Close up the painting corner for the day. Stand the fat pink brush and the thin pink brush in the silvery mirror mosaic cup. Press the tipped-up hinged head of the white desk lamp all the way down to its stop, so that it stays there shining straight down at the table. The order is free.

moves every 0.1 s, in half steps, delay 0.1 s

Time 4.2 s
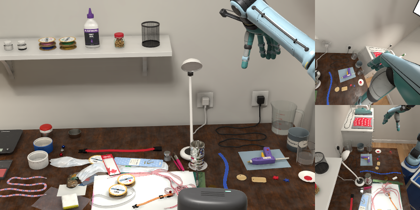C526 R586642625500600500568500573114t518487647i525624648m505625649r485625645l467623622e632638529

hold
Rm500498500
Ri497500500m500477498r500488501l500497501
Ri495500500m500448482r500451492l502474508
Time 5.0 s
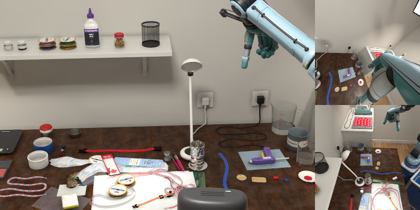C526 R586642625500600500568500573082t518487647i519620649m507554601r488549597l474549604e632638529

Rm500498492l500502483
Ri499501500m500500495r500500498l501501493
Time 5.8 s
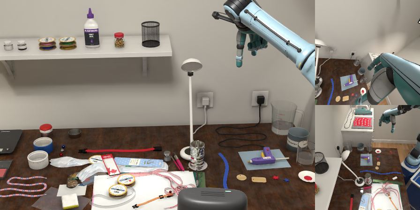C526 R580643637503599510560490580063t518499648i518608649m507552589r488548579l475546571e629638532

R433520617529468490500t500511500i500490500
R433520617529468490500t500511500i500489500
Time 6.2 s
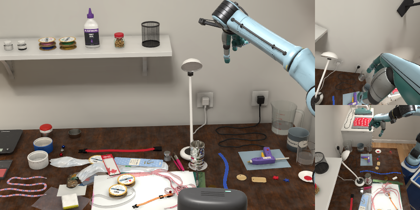C526 R568647658507597525543475587043t518513648i518595649m507552589r488548579l475546571e623640539

R435522617529468492500t500510500i500489500
R432524619529470492500t500510500i500489500
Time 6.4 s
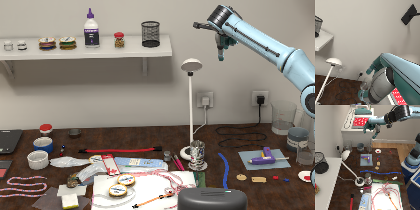C526 R563648668507594533534467588034t518518648i518588649m507551588r488548579l475546571e620641542

R434526619529470492500t500510500i500495500
R434528619527472494500t500502500
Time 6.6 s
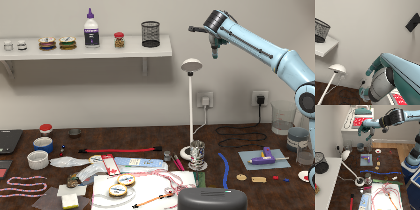C526 R557650678506591540525459588024t518525648i518581650m507551588r488548579l475546571e617643546

R435530617527472494500t501509498i501488497m500500498r500500498l500500499
R435532617525474494500t500501500i500498500m500501500r500500499l500500499
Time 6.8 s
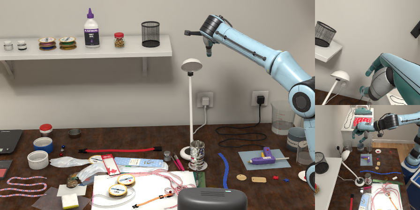C526 R552652689505588547517453587021t518527648i518581649m507551588r488548579l475546571e614645551

R437536615523476494500t500504500r500500501l501500500
R439536614520478496500t500504500i500498500m500500501r500500501l501500500
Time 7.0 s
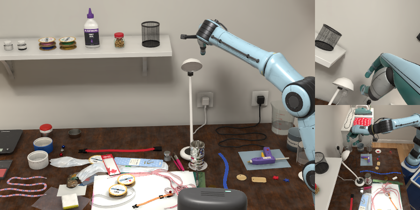C526 R546655699503585553510447584015t518531648i519576649m507552587r488548578l475546570e611647557

R446534600518482495500t501518495i502482494m500500497r500501497l500501498
R455530583514486497500t499501500i499501500m500500501r500500499l500500501
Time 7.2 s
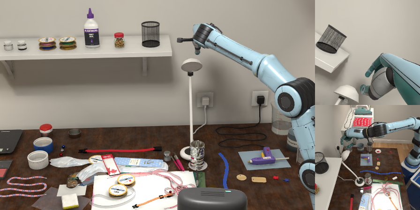C526 R541658708501582557503443582013t518533648i519575649m507552588r488548579l475546571e607651563

R471520556510492499500t499496501m500500501r500500501l500500501
R484510529
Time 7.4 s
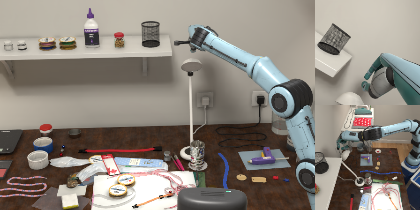C526 R537660715500580560500440580004t518539646i519570647m507552587r488548577l475547570e604654569

Rr500500501
hold
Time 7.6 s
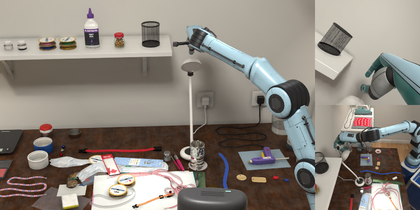C526 R536661718500579561499439579014t518533648i518578649m508552589r488548579l475547571e603656572

hold
hold
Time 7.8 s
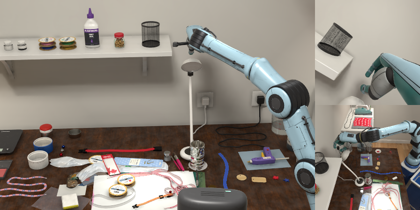C526 R536661718499579561499439579015t518532648i518578649m508552589r488548579l475547571e603656572

R502506496
R505516492
R507524487
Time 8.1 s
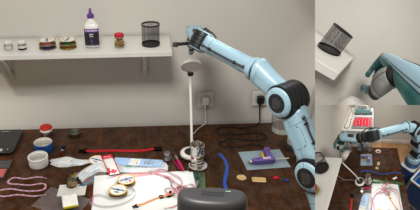C526 R536661718499579561499439579015t518532648i518578649m508552589r488548579l475547571e603656572

R508530481
R506528472
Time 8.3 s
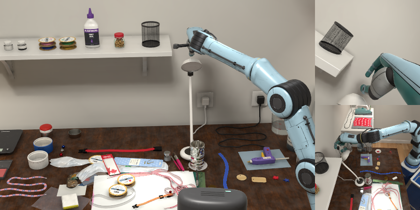C526 R536664717499579561499439579015t518532648i518578649m508552589r488548579l475547571e604655570

R503530468
R501528466
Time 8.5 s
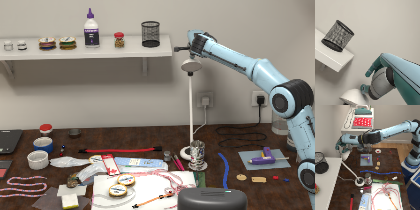C526 R537666715499579562499438579014t518534648i518578649m508552589r488548579l475547571e605654568

R501532466500498500500
R501532468
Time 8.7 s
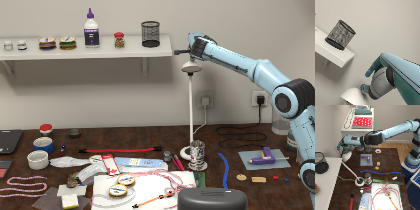C526 R537668712499579562499438579013t518534648i518578649m508552589r488548579l475547571e606652565

R502532470t500498501
R500532476
